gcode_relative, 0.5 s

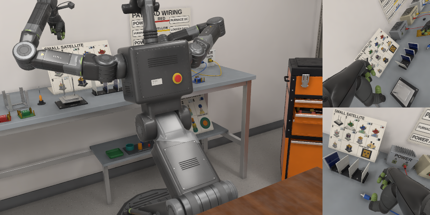R 450 -120 912, 1 41 -91, 100 -1 0, 18, tips 17 23 107, 17 71 108, 7 43 74, -10 40 66, -21 39 59. L 450 312 1137, 0 0 -100, -92 40 0, 18, tips 17 -24 107, 17 -70 108, 6 -43 74, -10 -40 66, -22 -39 60. Base. Camera -1266 637 1341, 84 -43 -33, -47 -88 -4

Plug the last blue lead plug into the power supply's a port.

T1 G91 G1 X-0.3 Y6.9 Z-69.2 A-0.1 B0.1 C-0.5 S18.3
T2 G91 G1 X0.0 Y0.0 Z0.0 A0.0 B0.0 C0.0 S18.2
